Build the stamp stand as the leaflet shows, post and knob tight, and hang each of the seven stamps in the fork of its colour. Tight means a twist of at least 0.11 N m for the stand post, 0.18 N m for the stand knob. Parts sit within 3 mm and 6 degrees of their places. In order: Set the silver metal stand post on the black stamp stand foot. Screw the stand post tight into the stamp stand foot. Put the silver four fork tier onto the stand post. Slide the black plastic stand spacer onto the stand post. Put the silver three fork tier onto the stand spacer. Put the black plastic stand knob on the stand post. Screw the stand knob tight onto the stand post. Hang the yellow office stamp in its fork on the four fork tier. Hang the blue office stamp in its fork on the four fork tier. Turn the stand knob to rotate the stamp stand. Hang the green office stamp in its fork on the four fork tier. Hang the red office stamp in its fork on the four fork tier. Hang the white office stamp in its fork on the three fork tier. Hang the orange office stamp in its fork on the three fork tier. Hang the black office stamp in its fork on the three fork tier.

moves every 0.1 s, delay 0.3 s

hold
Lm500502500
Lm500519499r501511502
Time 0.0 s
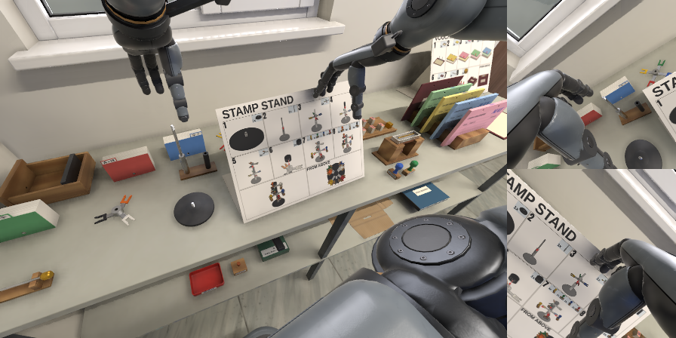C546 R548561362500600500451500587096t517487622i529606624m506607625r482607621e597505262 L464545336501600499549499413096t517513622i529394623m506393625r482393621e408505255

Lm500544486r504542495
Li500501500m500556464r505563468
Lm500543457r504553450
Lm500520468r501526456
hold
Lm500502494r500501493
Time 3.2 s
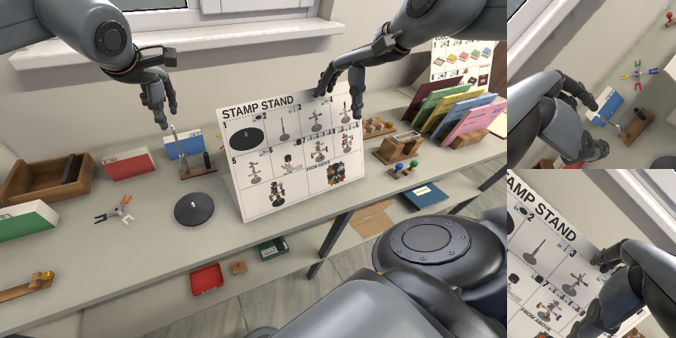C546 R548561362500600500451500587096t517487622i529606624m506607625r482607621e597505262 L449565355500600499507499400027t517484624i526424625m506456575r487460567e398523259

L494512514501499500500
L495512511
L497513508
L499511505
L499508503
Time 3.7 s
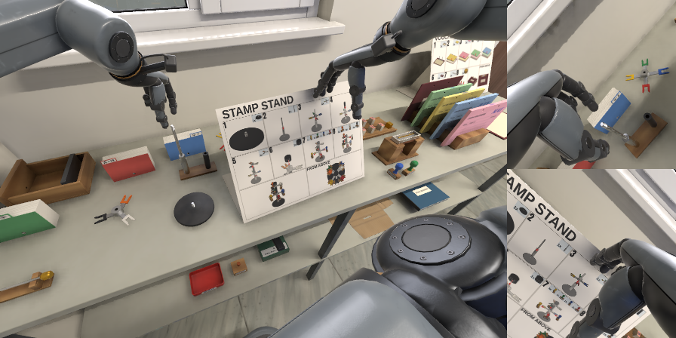C546 R548561362500600500451500587096t517487622i529606624m506607625r482607621e597505262 L445571365500600499507499400027t517484624i526424625m506456575r487460567e401527264

hold
L500501500
hold
hold
L500502500t500494500i500505500
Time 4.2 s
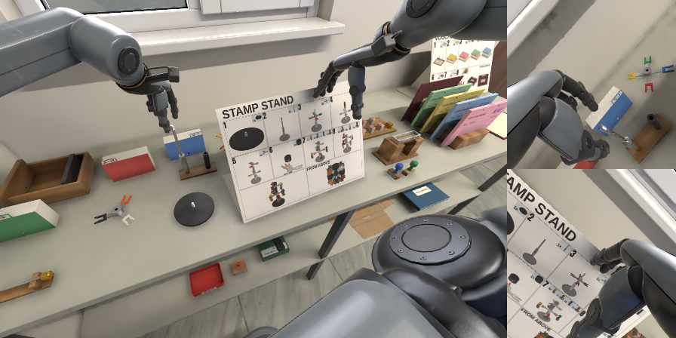C546 R548561362500600500451500587096t517487622i529606624m506607625r482607621e597505262 L445576367500600499508499400027t517484624i526424625m506456575r487460567e402530265

L500504500
L500506501t500494500i500506500
L500508501500501500500t500499500i500502500
L499511500t500491498i499510498m500500499r500500499
L499513500t500499500i500502500m500499500r500501500
L499512500t500494499i499506499m500500499r500500499
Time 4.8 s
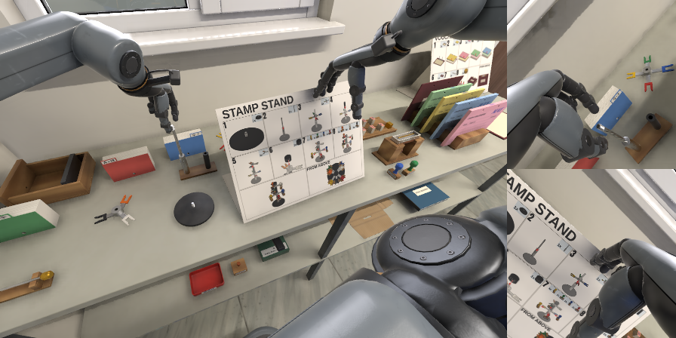C546 R548561362500600500451500587096t517487622i529606624m506607625r482607621e597505262 L445578368500600499508499400020t517478624i526429625m506456575r487460567e402531265

L500509500t500502501i500497501m500500501r500500501
L500507500
L500505500
L500503500
hold
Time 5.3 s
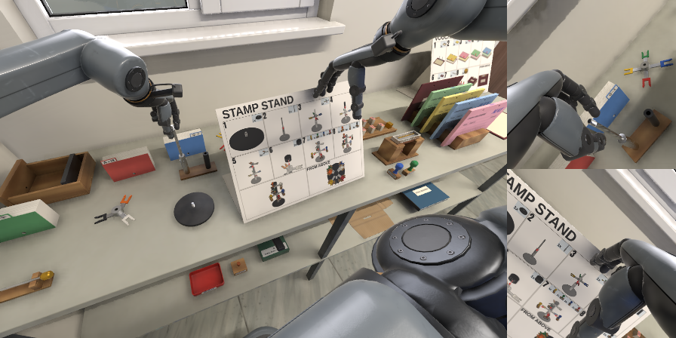C546 R548561362500600500451500587096t517487622i529606624m506607625r482607621e597505262 L444584368500600499507499400011t517473623i525435624m506456574r487460566e401533266

hold
hold
Lt500494500i500506500
hold
Lt500494500i500506500
Lt500495500i500506500
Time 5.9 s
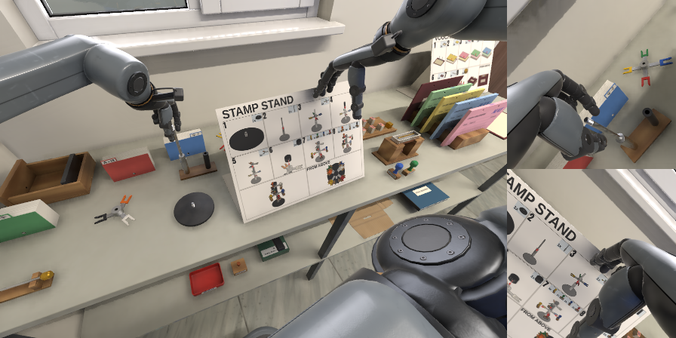C546 R548561362500600500451500587096t517487622i529606624m506607625r482607621e597505262 L444585368500600499507499400015t517475624i525432625m506456575r487460567e401534266

Lt500495500i500506500
Lt500495500i500506500
Lt500495500i500507500
Lt500495500i500507500
Lt500497499i500504498r500500499
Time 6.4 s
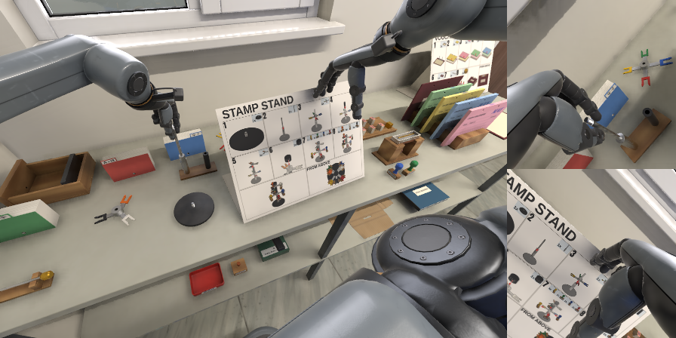C546 R548561362500600500451500587096t517487622i529606624m506607625r482607621e597505262 L444585368500600499507499400001t517467624i524442625m506456575r487460567e401534266

Lt501491497i499509496m500500498r500500498
Lt502485494i499514493m500500497r500500497
Lt503484494i499515493r500500497
Lt503484494i499516493m500500497r500500497
Lm500500497r500500497
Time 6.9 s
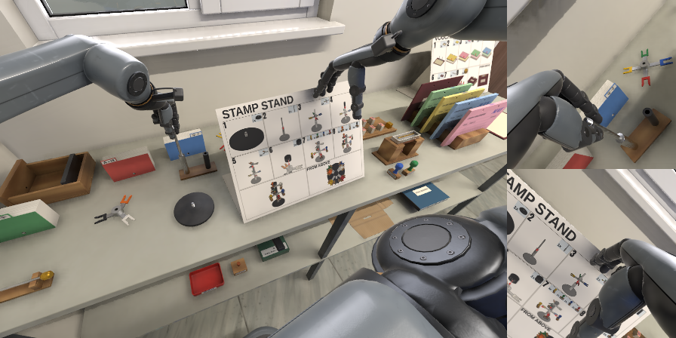C546 R548561362500600500451500587096t517487622i529606624m506607625r482607621e597505262 L444585368500600499507499400000t516464624i524446625m506456574r487460566e401534266

Lm500500497r500500497
L500499500t505485495m500500497r500500497
hold
Lt506485495m500500497r500499497
hold
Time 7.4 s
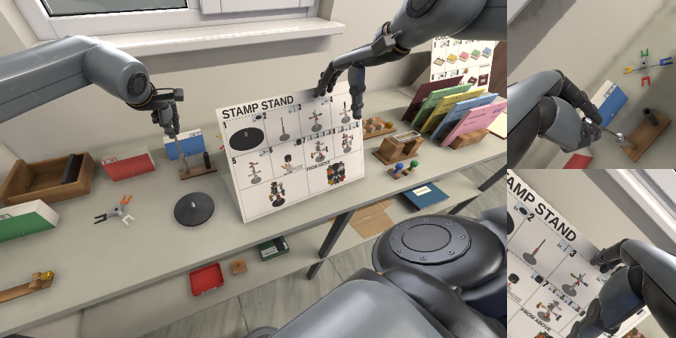C546 R548561362500600500451500587096t517487622i529606624m506607625r482607621e597505262 L444586368500600499507499400000t514462623i524447625m506456570r487460561e401534266

L500498499m500500497r500499498
hold
Lm500500497r500499499
hold
hold
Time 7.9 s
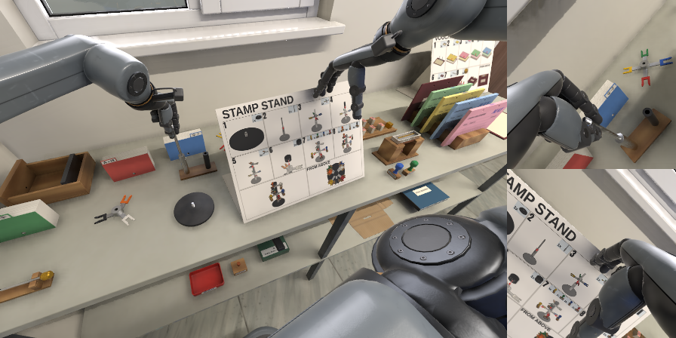C546 R548561362500600500451500587096t517487622i529606624m506607625r482607621e597505262 L444585368500600499507499400000t515463623i524446625m506456566r487459558e401534266

L500498500
L500496500
L500494500
L500493499
L500491499
L500489500
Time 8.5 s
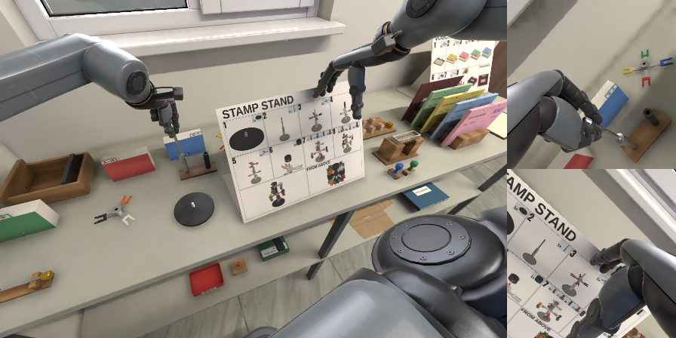C546 R548561362500600500451500587096t517487622i529606624m506607625r482607621e597505262 L444585368500600499507499400000t515463623i524446625m506456563r487458557e401534266

L500489500
L500489500t507484495i499516493m500499500r500499499
L500489500
L500490500
L500492499
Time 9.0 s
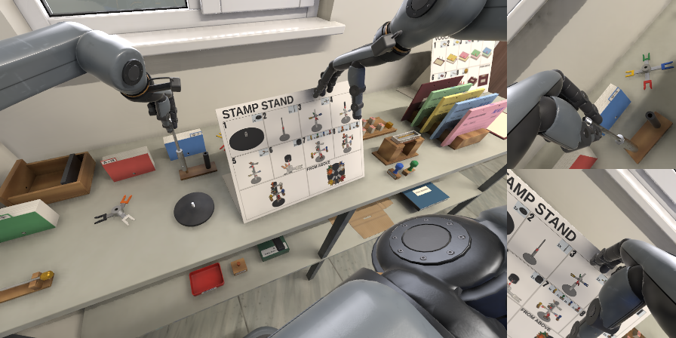C546 R548561362500600500451500587096t517487622i529606624m506607625r482607621e597505262 L444580368500600499507499400000t515463623i524446625m506456563r487458557e402532265

L500493499
L500494500
L500495500
hold
hold
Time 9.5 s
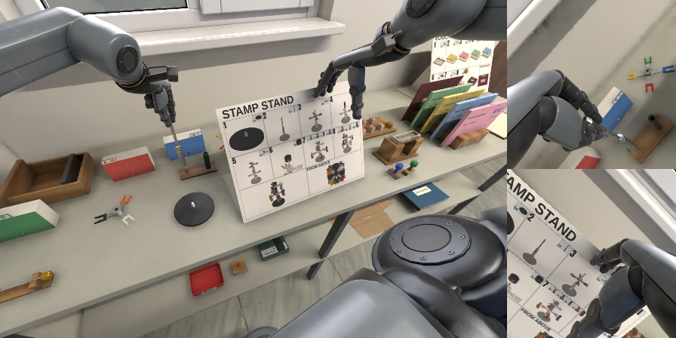C546 R548561362500600500451500587096t517487622i529606624m506607625r482607621e597505262 L444576368500600499507499400000t517463623i524446625m506455563r486457556e402530265

hold
hold
hold
L502499497
L503499493501499500500
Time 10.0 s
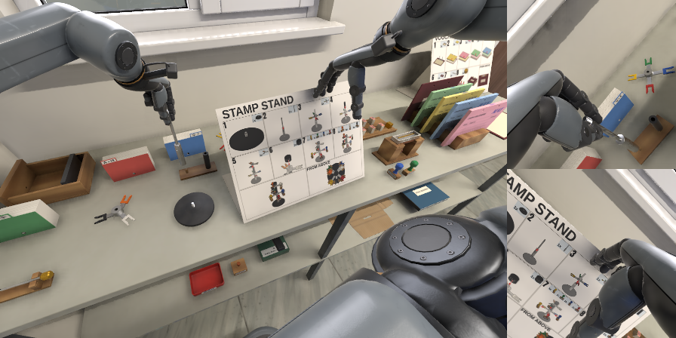C546 R548561362500600500451500587096t517487622i529606624m506607625r482607621e597505262 L444575368500600499507499400000t517463623i524446625m506455563r486457556e402530265

L504499488501498500500
L505500485501498500500
L507500481501497500500
L507501478500497500500
L507501477500497500500
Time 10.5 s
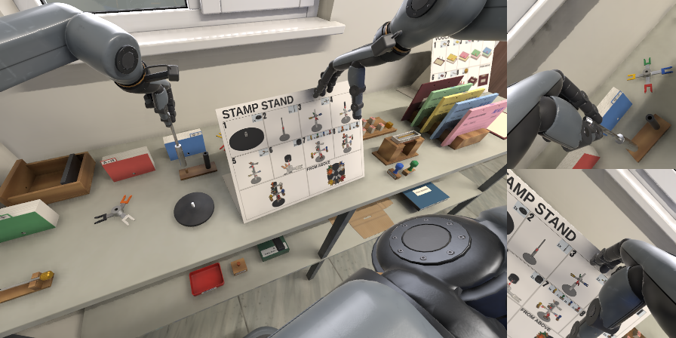C546 R548561362500600500451500587096t517487622i529606624m506607625r482607621e597505262 L445575365500600500508500400000t517463623i524446625m506455563r486457556e401529264

L508500477501497500500
L508499477501497500500e495489489
L508500478500497500500
L508501478500497500500
L508501478500496500500
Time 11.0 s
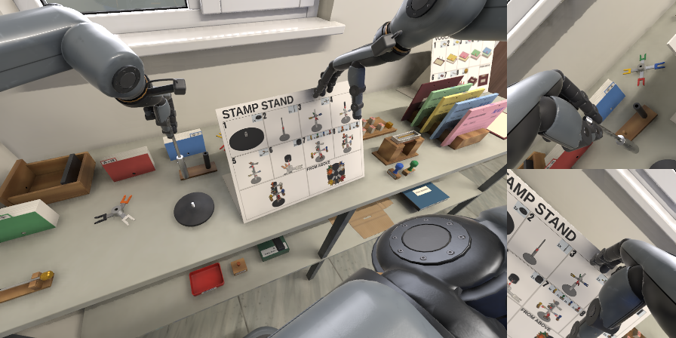C546 R548561362500600500451500587096t517487622i529606624m506607625r482607621e597505262 L449575354500600503514502401000t517463623i524446625m506455563r486457556e396525258

L509501478501496500500
L508500478501497500500
L508500481500498500500
L506500484500498500500
L504500488500498500500
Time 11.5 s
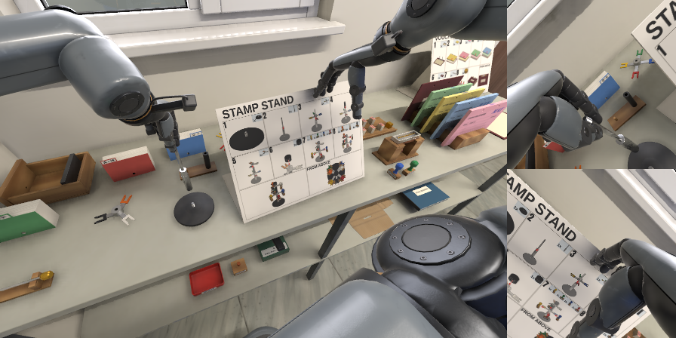C546 R548561362500600500451500587096t517487622i529606624m506607625r482607621e597505262 L454576342500600504521504402000t517463623i524446625m506455563r486457556e394521253

L503500492
L501500495
L500499498
hold
hold
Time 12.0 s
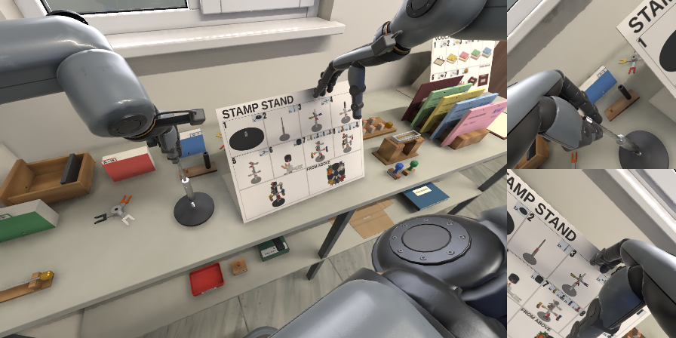C546 R548561362500600500451500587096t517487622i529606624m506607625r482607621e597505262 L457576334500600505524505403000t517463623i524446625m506455563r486457556e393519250

hold
L500501500
L500502500
L500503500
L500503500
